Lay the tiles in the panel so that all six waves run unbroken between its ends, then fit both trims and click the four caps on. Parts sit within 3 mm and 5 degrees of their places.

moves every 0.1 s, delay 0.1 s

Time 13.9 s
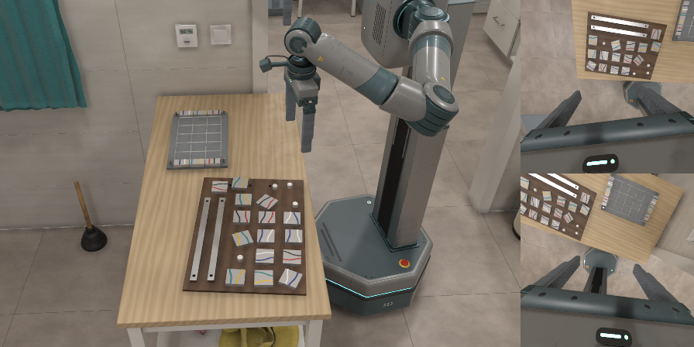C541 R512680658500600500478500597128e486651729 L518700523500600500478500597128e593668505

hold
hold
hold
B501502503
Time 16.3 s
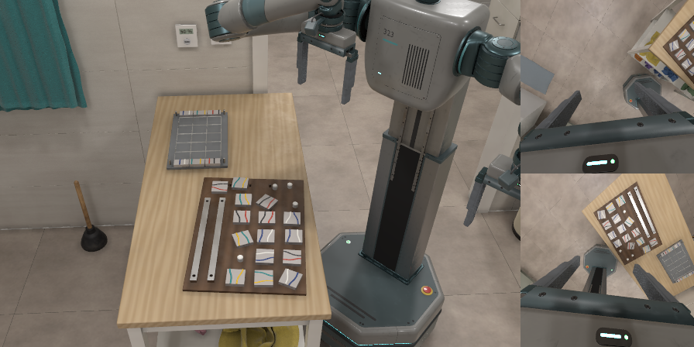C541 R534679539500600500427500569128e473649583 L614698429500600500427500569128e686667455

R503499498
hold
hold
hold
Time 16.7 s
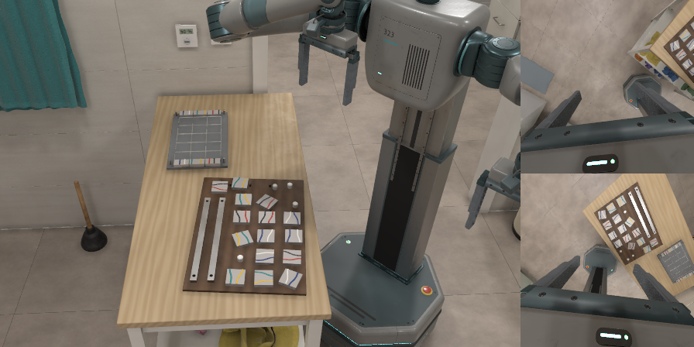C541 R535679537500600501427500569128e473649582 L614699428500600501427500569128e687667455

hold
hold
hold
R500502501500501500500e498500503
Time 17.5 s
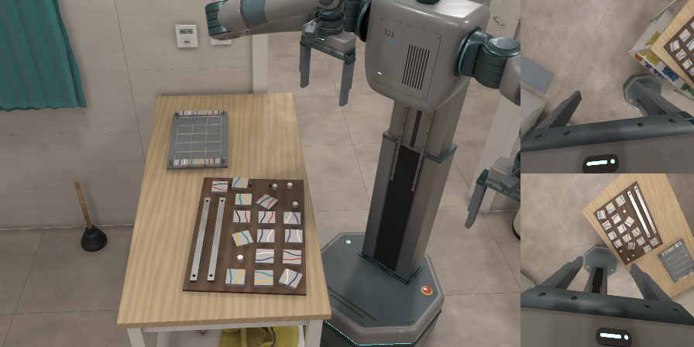C541 R534682538500600500429500570099e472648584 L614699428500600500427500569128e687667455

R483552502499512500500e485500528
R482558501499513500500e486515522
R482560501499513500500
R482561501500513500500
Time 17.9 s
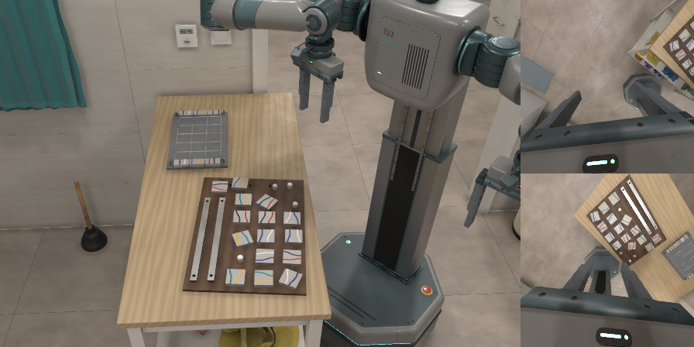C541 R528698538500600500438499579066e467648594 L614699428500600500427500569128e687667455

R483560502499513500500
R483560501499513500500
R482560501499513500500
R482559500500513500500
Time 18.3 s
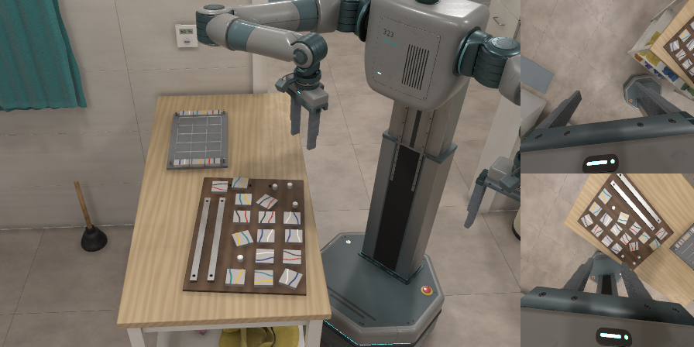C541 R522719538500600500452500587066e463661598 L614699428500600500427500569128e687667455

R481559500500513500500e496536512
R482559499499513500500
R482560498499513500500
R480561499499513500500e500542514
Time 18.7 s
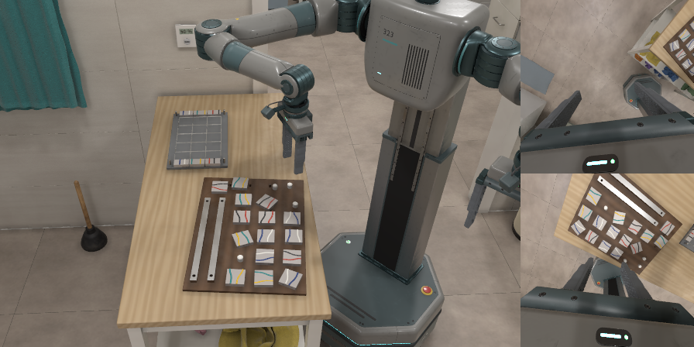C541 R516740537500600501466499594066e462674602 L614699428500600500427500569128e687667455

R477561501499514501500e502545515
R477560502500514501500e502540515
R479559501499513501500
R481559500499513500500
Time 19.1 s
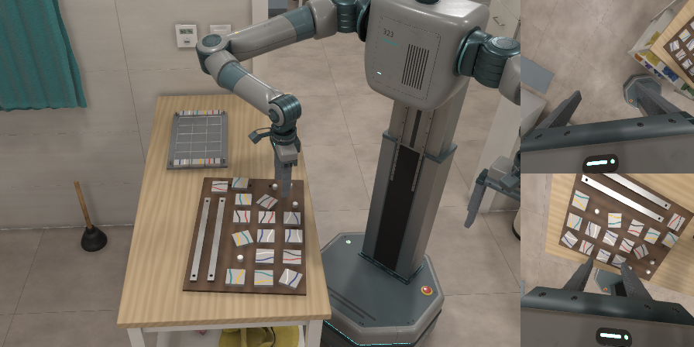C541 R509761537500600501481499598066e462688607 L614699428500600500427500569128e687667455

R482559500499513500500
R484557500499512500500
R486551500499510501500
R490540500499507501500
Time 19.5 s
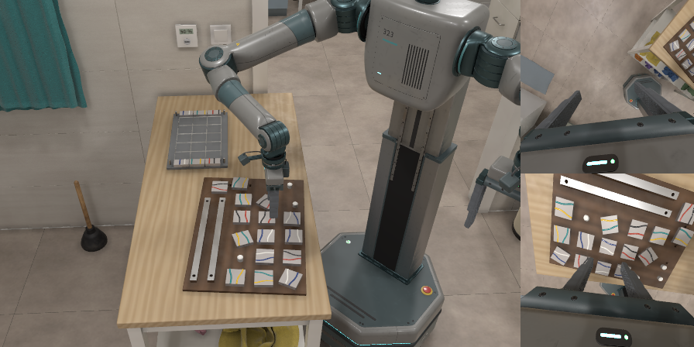C541 R502782537500600501497499600066e464699611 L614699428500600500427500569128e687667455

R493529500499505501500
R497518500
R499510500
hold
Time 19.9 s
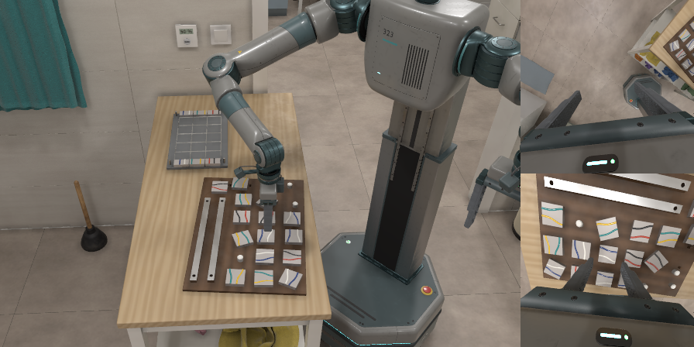C541 R500794536500600500504500600066e466706612 L614699428500600500427500569128e687667455

R500501501500500500500
hold
hold
hold
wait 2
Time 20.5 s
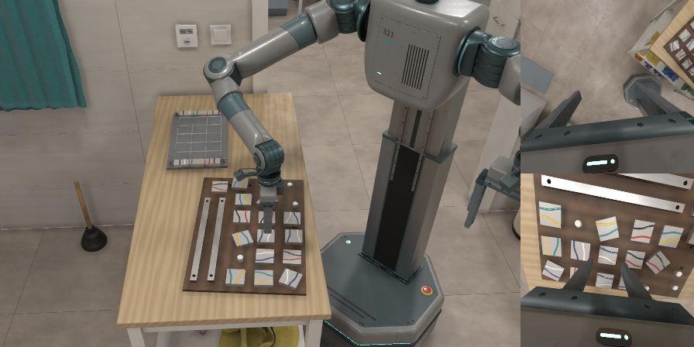C541 R500795536500600500504500600066e466706611 L614699428500600500427500569128e687667455

R500498502
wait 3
R499503502
R498507503
R498514504
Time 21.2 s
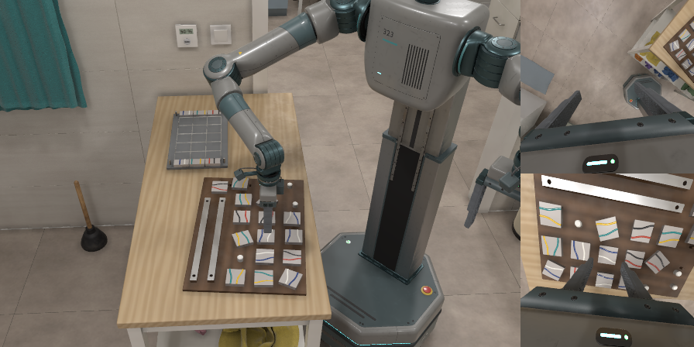C541 R499795536500600500504500600066e466706612 L614699428500600500427500569128e687667455

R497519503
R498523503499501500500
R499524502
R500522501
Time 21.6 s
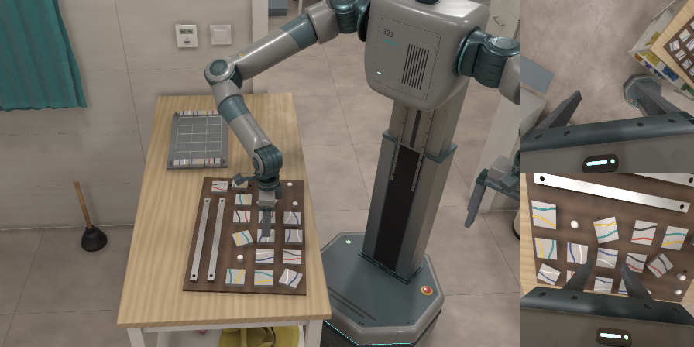C541 R499801537500600500504500600066e467709612 L614699428500600500427500569128e687667455

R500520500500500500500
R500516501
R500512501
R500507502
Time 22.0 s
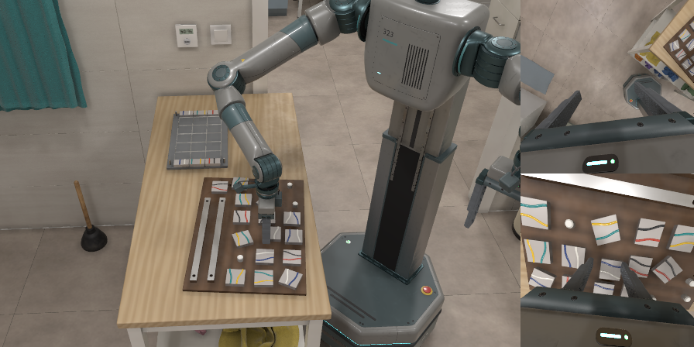C541 R499808537500600500505500600066e469713612 L614699428500600500427500569128e687667455

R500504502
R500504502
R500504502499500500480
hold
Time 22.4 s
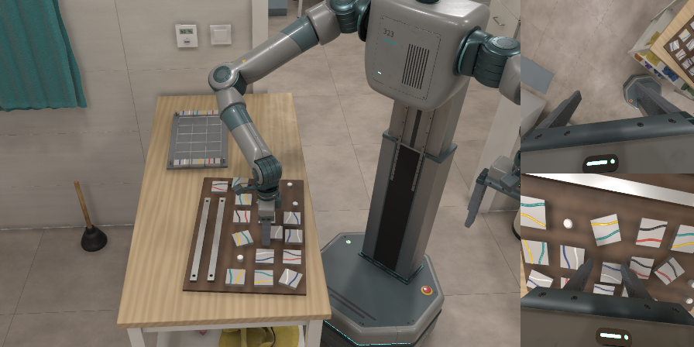C541 R499809537500600501505499600066e470714611 L614699428500600500427500569128e687667455

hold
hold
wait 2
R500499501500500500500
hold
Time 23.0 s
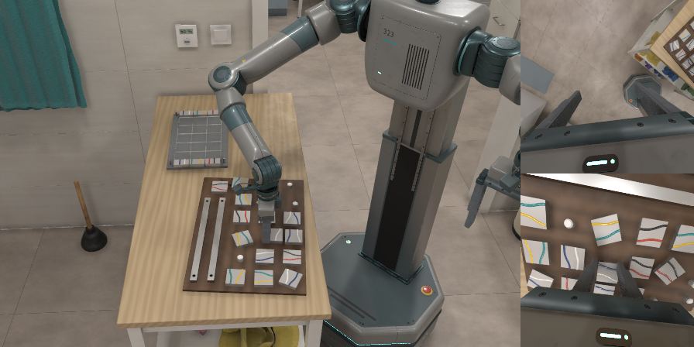C541 R499809536500600500505500600046e470714611 L614699428500600500427500569128e686667455

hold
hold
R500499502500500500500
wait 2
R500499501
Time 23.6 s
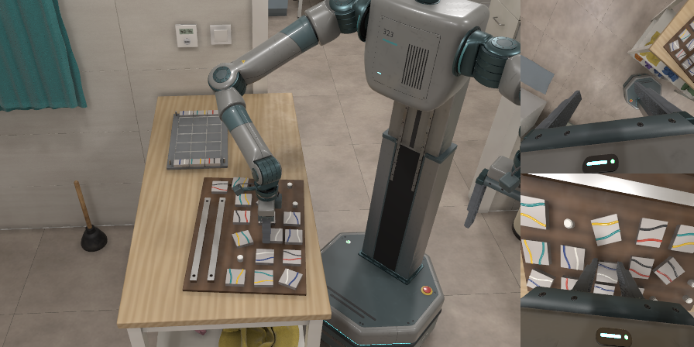C541 R499809536500600501505499600046e470714611 L614699428500600500427500569128e687667455

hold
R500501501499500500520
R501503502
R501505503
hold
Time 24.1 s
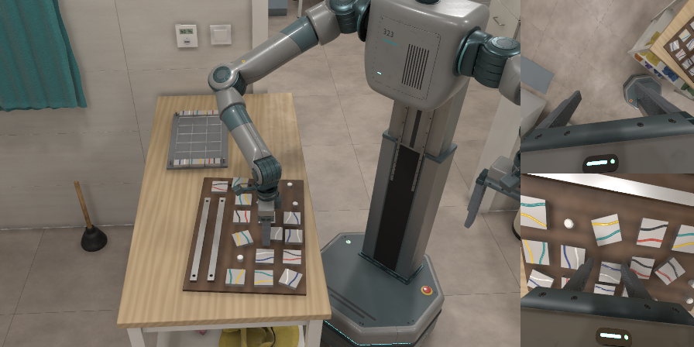C541 R499809536500600500505500600065e470714611 L614699428500600500427500569128e687667455

R501502503
R501496503
R501489503
R500481502
R500479501
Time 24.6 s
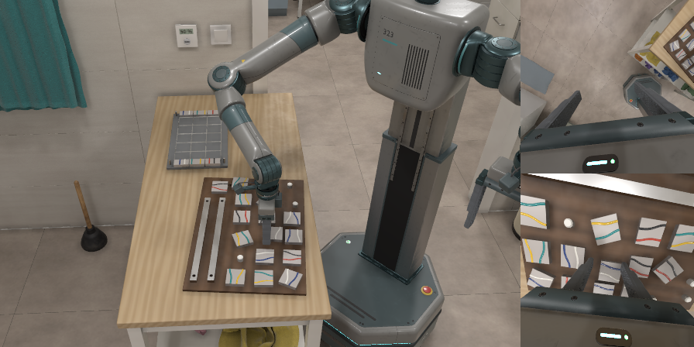C541 R499808537500600501504499600066e469713612 L614699428500600500427500569128e686667455

R500484501
hold
R500497502
hold
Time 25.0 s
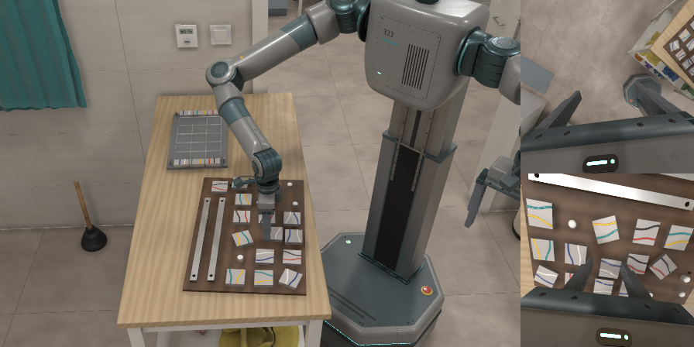C541 R499803537500600500505500600066e468711612 L614699428500600500427500569128e687667455

hold
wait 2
R504499502
R509499504499501501495
R517499507
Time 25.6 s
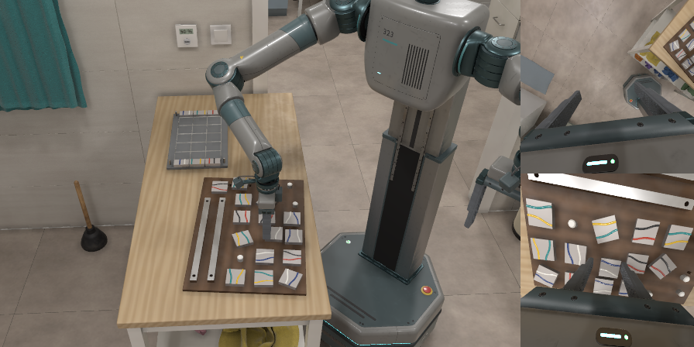C541 R499803537500600500505500600064e468711612 L614699428500600500427500569128e687667455

R522499509500502500500
R521500508
R516500506500501500500
hold
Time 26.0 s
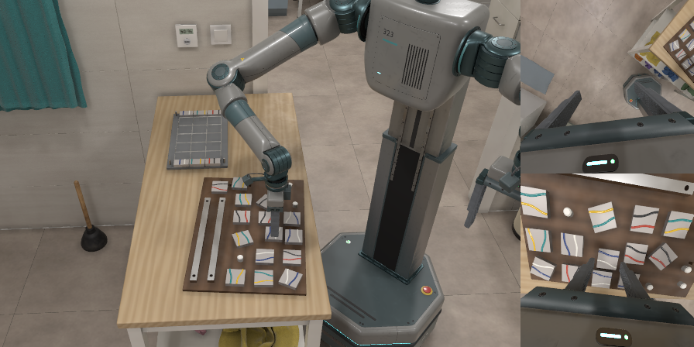C541 R506803539500600500507500600061e468712612 L614699428500600500427500569128e687667455

hold
hold
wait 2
R501504501
R501510501
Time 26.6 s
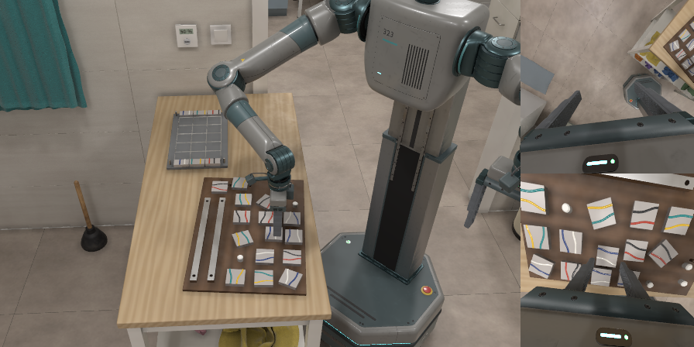C541 R507803540500600500507500600061e469713612 L614699428500600500427500569128e687667455

R501516500
R500518500
R500515500
R500511500
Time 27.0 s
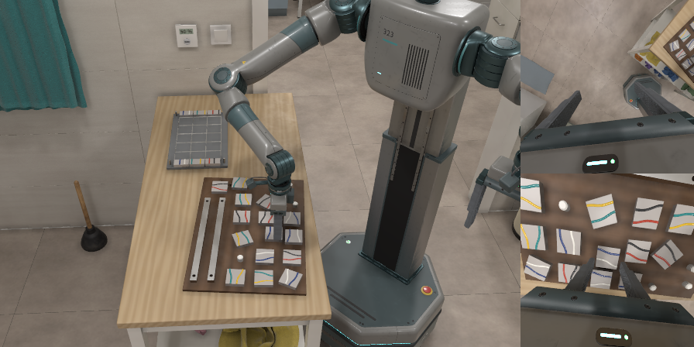C541 R508807539500600500507500600061e470715612 L614699428500600500427500569128e687667455

R500506501
hold
R501501502
hold
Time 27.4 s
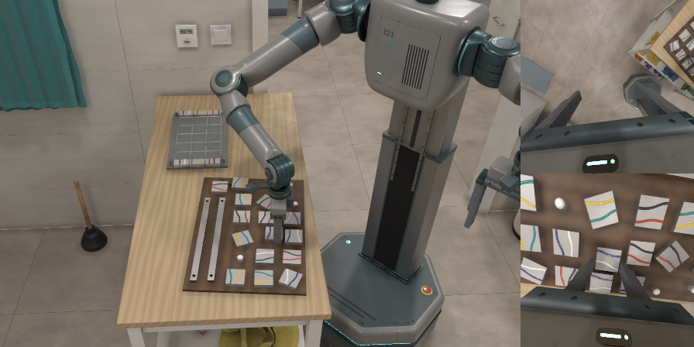C541 R508811539500600500507500600061e471717611 L614699428500600500427500569128e687667455

R500500501500500500485
hold
hold
hold
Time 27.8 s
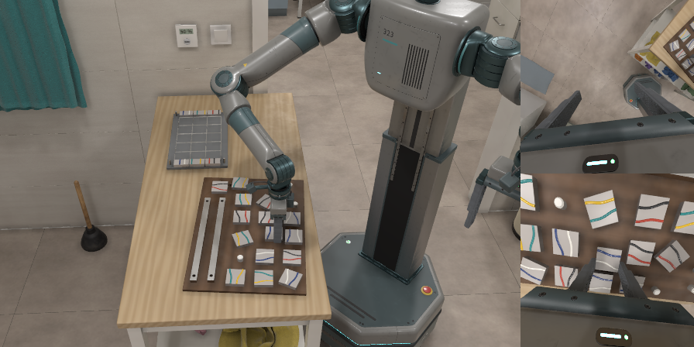C541 R508811539500600500507500600054e471717611 L614699428500600500427500569128e687667455

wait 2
R501493502
R500486503
R497475507
R490469515
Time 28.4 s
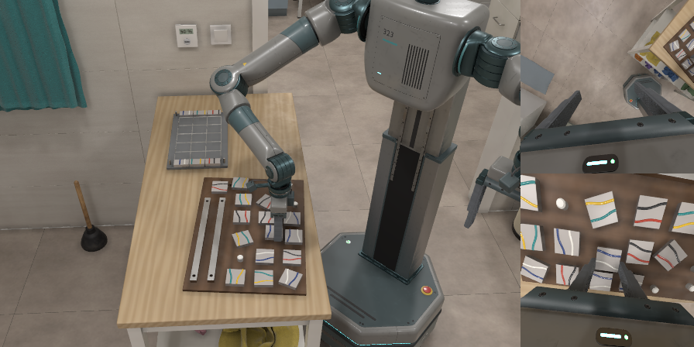C541 R508808539500600500507500600054e471716612 L614699428500600500427500569128e687667455

R479471529
R468479544500499499500
R459489556
R453495563500498499500
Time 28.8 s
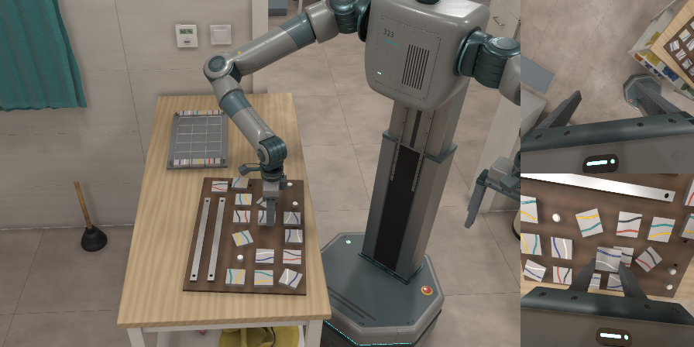C541 R500800549500600500506500600054e466710621 L614699428500600500427500569128e687667455

R451497567500498500500
R450497569e492474571
R450497568
R450498566501499500500
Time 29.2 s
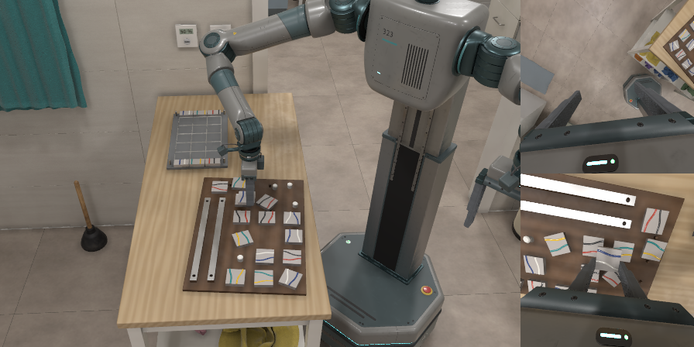C541 R484799572500600499504501600054e461702646 L614699428500600500427500569128e687667455

R451499565501498500500
R452499565
R453499566500498501500
R455499567500498501500
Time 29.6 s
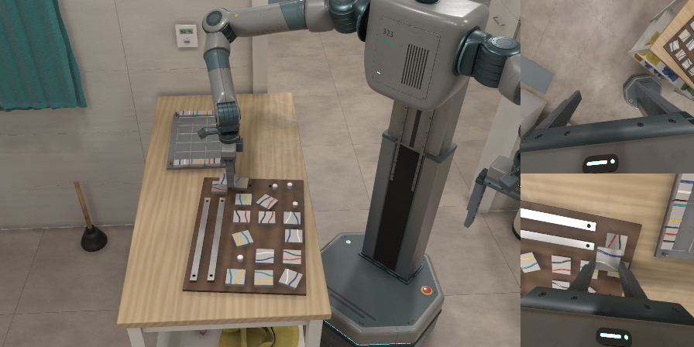C541 R469799591500600500502500600054e463694668 L614699428500600500427500569128e687667455

R455499568
R453500569500498500500
R451501571
R450502572500498500500
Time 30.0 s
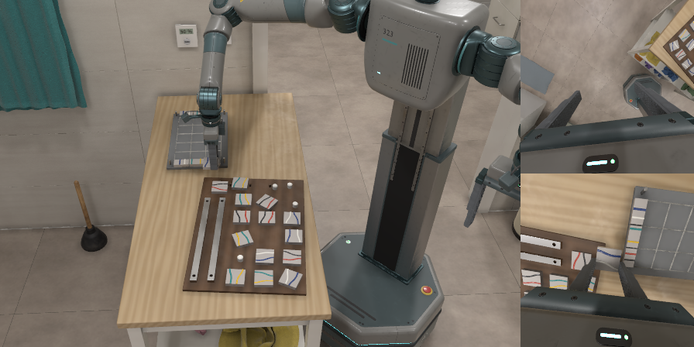C541 R452799617500600500500500600054e468686686 L614699429500600500427500569128e686667455

R450501570
R451500566500498501500
R455501560
R461504553
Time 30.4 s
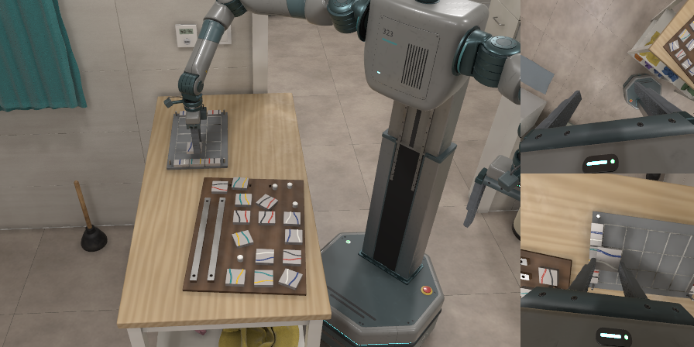C541 R435800641501600499498501600054e473681696 L614699429500600500427500569128e686667455

R471507540501499501500
R481510527
R490508513e496502493
R496505505
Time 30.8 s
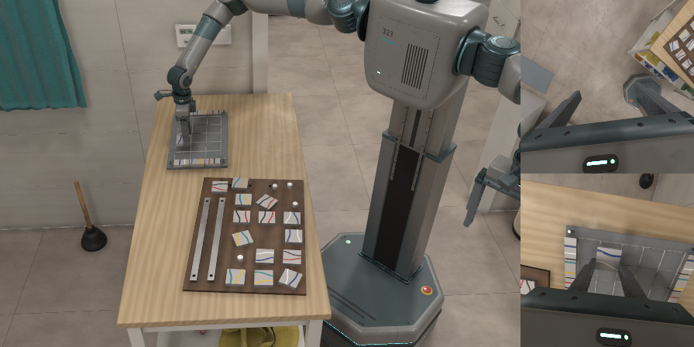C541 R425803654500600500497500600054e474681698 L614699429500600500427500569128e686667455

R499501501
hold
hold
hold
hold
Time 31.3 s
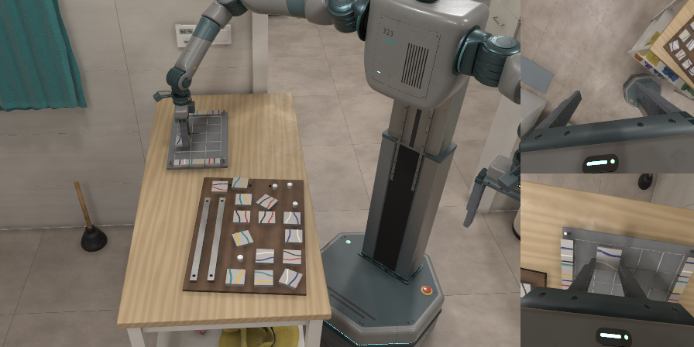C541 R424804655500600500497500600054e474681697 L614699429500600500427500569128e686667455

hold
hold
R502499500499500500500
hold
R502499500
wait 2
